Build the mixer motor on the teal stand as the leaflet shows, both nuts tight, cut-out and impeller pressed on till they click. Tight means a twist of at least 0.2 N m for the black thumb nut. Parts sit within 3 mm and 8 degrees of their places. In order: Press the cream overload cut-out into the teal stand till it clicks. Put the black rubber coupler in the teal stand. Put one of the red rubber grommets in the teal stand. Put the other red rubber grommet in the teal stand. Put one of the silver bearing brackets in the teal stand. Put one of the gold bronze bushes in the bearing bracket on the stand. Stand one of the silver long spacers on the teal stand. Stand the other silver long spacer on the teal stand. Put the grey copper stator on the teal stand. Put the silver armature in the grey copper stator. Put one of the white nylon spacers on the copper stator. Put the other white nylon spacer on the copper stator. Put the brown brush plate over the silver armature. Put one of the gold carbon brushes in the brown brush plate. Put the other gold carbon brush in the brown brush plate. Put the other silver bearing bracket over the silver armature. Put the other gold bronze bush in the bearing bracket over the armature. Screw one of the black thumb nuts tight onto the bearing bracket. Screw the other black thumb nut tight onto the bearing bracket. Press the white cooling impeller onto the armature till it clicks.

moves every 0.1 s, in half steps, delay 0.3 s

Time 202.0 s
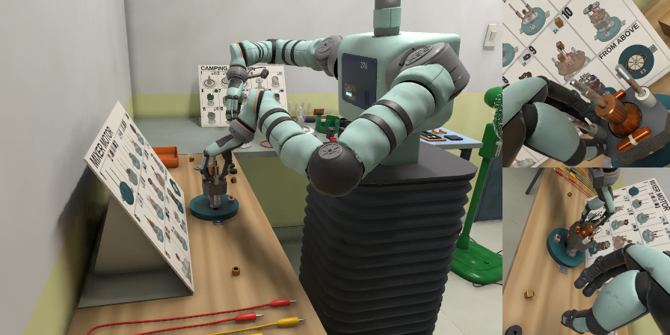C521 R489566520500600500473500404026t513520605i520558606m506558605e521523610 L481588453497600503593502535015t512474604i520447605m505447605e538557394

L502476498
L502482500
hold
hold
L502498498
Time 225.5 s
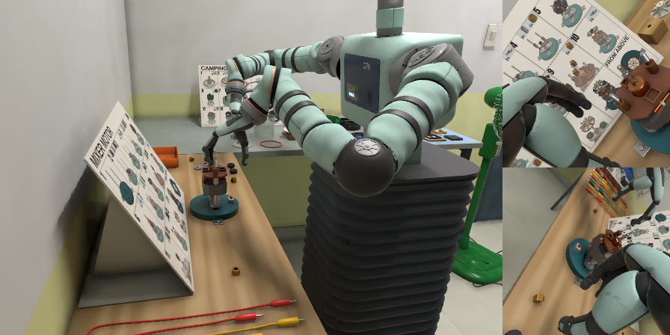C521 R490578516494600498501498400021t512516605i513561605m505537562e519534607 L489573443499600499600501500064t513499605i520422606m505422605e548551381

R500546484498468508500t500502500i500498500m500499500 L537488453500536498500
R498544483500468510500t500505499i500496499m500500499 L537488453500536500500
R497540485500470508500t501509498i501492498m500500498 L537488453500538500500
R498532489499478506500t500502500i500499500m500501500 L535488455500538498500
R499520494499486504500t501505499i501496499m500500499 L535488453500536498500e553486483
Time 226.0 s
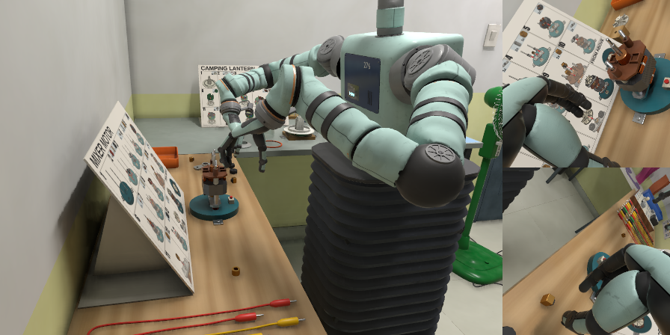C521 R489592510489599494533498406015t513520604i513558605m505537562e516546599 L499570430499600500594500465064t513499605i520422606m505422605e568548368

R501510496501490504500t499495501i499505501m500500502 L537488455500534500500
Ri499504501 L534490460500532500500
R502498500t500495501 L526490467498526498500
L519494478498518498500
L513496489500512498500
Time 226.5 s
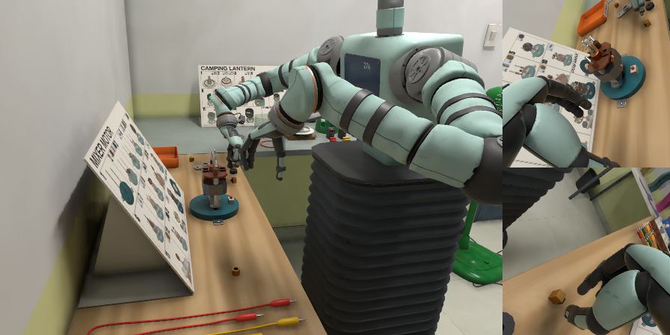C521 R488600507485598491551500414007t513526603i514554604m505537561e515552594 L509568417499600500576501435064t513499605i520422606m505422605e585543362

L505496495
hold
hold
hold
hold
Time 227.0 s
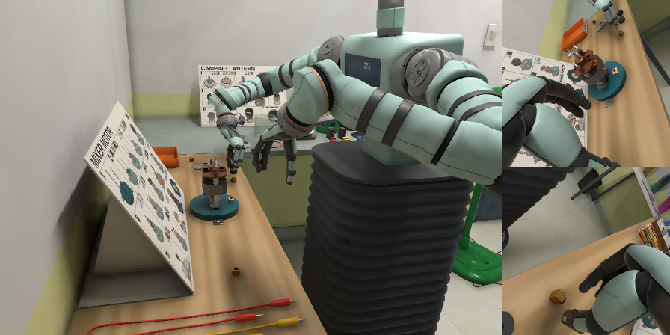C521 R489600507485598491552500414014t513521604i513558605m505537562e515552594 L513566412500600501565501424064t513499605i520422606m505422605e590540361

hold
R500496502 L502498502
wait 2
R504500501
R507506495
R510516490t500503500i500498500
R510526490
